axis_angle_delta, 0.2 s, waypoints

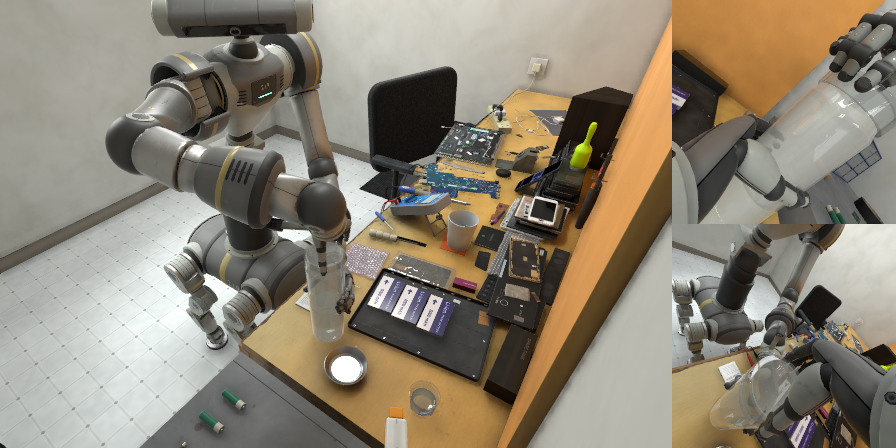R 594 -261 238, -1 -2 -100, -48 88 -1, 74, tips 8 -6 104, 19 82 106, 4 81 106, -10 76 102, -23 77 91. L 595 -271 129, 8 -100 0, -100 -8 0, 67, tips 12 1 104, 18 -80 106, 4 -76 106, -10 -78 102, -24 -89 85. Camera 957 -699 744, -48 63 -61, 80 60 -2

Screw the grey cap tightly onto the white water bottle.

right position: 0.2 -0.1 -0.2; rotation: 0.01 -0.01 -1.00 14.1; gripper: 5.9; thumb: 0.7 4.3 -0.1; index: -0.2 -2.5 0.1; middle: -0.1 -2.1 -0.2; ring: 0.0 -0.4 0.0; little: 0.0 0.0 0.0
left position: 0.0 -0.1 0.0; rotation: 0.50 0.02 0.86 0.4; gripper: 5.2; thumb: 0.1 -4.4 -0.5; index: -0.1 2.3 0.1; middle: 0.0 2.4 -0.5; ring: -0.1 0.8 0.0
